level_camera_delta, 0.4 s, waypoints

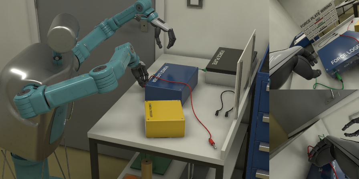R 25 886 1905, 28 95 -11, 37 0 93, 6, tips 15 36 124, 20 58 125, 4 57 125. L 134 755 2058, 4 99 -16, -95 9 31, 24, tips 15 -27 124, 21 -66 125, 4 -66 125. Base. Camera 929, -1 43 90, 100 2 0

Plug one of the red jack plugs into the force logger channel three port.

R505500498500500500494t503527489i499481492m500491496 L500500500500500500501t500500500i500499500m500499500
